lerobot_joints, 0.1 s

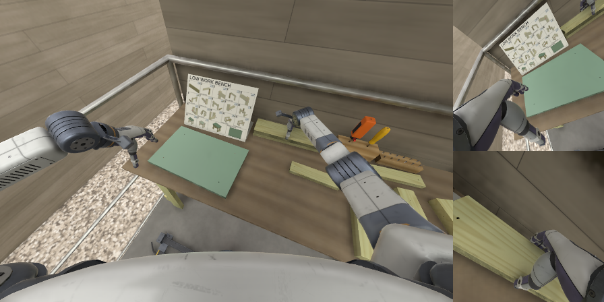R joints 55 24 -44 39 28 -50 35, 757 -358 58, 0 0 -100, 94 -35 0, 82, tips 15 -1 125, 21 96 125, 4 97 125, -12 97 122, -28 93 108. L joints 41 79 -44 130 61 -63 37, 462 292 252, 0 -1 -100, -97 26 0, 96, tips 15 12 123, 21 -106 124, 4 -106 125, -13 -107 122, -28 -104 102. Torso joints 739. Base. Head 0 52. Camera 126 0 684, 62 0 -79, 0 -100 0
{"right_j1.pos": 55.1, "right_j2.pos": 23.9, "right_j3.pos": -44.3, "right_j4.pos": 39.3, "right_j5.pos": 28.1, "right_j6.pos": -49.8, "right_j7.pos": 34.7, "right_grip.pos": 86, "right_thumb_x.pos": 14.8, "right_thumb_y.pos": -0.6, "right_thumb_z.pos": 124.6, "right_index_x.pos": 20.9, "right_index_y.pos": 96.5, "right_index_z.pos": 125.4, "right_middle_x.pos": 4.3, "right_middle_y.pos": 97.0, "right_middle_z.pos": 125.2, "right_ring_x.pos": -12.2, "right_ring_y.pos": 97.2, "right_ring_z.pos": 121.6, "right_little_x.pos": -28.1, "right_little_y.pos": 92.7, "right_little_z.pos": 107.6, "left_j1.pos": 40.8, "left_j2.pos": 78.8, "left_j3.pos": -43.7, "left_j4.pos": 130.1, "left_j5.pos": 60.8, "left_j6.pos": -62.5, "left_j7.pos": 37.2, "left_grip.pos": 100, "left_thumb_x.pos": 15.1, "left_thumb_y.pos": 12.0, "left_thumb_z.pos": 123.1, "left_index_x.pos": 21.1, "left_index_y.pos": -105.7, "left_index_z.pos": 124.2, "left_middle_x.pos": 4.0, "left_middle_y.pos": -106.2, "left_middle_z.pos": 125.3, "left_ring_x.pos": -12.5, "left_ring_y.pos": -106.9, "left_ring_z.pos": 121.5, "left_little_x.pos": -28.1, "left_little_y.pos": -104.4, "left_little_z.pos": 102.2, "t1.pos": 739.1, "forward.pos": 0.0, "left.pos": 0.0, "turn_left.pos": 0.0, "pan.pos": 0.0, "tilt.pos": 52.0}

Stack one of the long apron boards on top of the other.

{"right_j1.pos": 55.5, "right_j2.pos": 23.1, "right_j3.pos": -44.6, "right_j4.pos": 37.7, "right_j5.pos": 27.4, "right_j6.pos": -49.6, "right_j7.pos": 35.1, "right_grip.pos": 70, "right_thumb_x.pos": 16.2, "right_thumb_y.pos": 54.5, "right_thumb_z.pos": 113.7, "right_index_x.pos": 20.2, "right_index_y.pos": 63.7, "right_index_z.pos": 124.3, "right_middle_x.pos": 4.0, "right_middle_y.pos": 80.2, "right_middle_z.pos": 124.2, "right_ring_x.pos": -11.4, "right_ring_y.pos": 87.3, "right_ring_z.pos": 122.4, "right_little_x.pos": -28.1, "right_little_y.pos": 92.7, "right_little_z.pos": 107.7, "left_j1.pos": 40.7, "left_j2.pos": 79.0, "left_j3.pos": -43.7, "left_j4.pos": 130.1, "left_j5.pos": 60.8, "left_j6.pos": -62.4, "left_j7.pos": 37.2, "left_grip.pos": 100, "left_thumb_x.pos": 15.1, "left_thumb_y.pos": 12.0, "left_thumb_z.pos": 123.1, "left_index_x.pos": 21.1, "left_index_y.pos": -105.7, "left_index_z.pos": 124.2, "left_middle_x.pos": 4.0, "left_middle_y.pos": -106.2, "left_middle_z.pos": 125.3, "left_ring_x.pos": -12.5, "left_ring_y.pos": -106.9, "left_ring_z.pos": 121.5, "left_little_x.pos": -28.1, "left_little_y.pos": -104.4, "left_little_z.pos": 102.2, "t1.pos": 739.1, "forward.pos": 0.0, "left.pos": 0.0, "turn_left.pos": 0.0, "pan.pos": -0.2, "tilt.pos": 52.0}
